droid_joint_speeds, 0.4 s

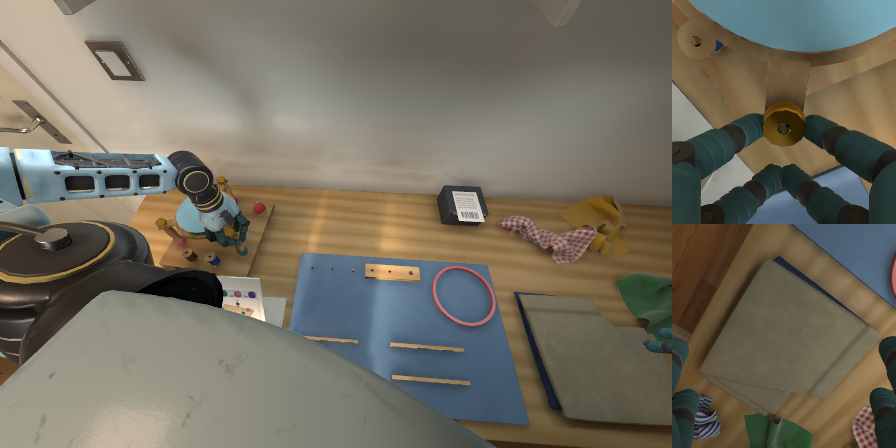R joints 57 95 -61 113 91 -85 -41, 378 -440 282, 0 0 -100, 50 87 1, 112, tips 19 -66 131, 19 66 131, -19 66 131, -19 -66 131. L joints 65 104 -100 122 81 -56 -168, 277 421 139, -1 -9 -100, 99 -10 0, 19, tips 18 17 130, 19 -18 131, -19 -7 130, -19 4 131. Torso joints 807. Base. Head 29 57. Camera 113 32 713, 47 26 -84, 48 -88 0

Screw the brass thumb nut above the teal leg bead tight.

[0.00, 0.00, 0.00, 0.00, 0.00, 0.00, -0.01, 0.00, 0.000, 0.000, 0.000, 0.000, 0.000, 0.000, 0.000, 0.000, 0.000, 0.000, 0.000, 0.000, 0.00, 0.00, 0.00, 0.01, 0.00, 0.00, 0.01, 0.66, 0.000, 0.043, 0.008, 0.000, -0.052, 0.009, 0.000, -0.066, 0.012, 0.000, 0.074, 0.012, 0.000, 0.000, 0.000, 0.000, 0.00, 0.00]
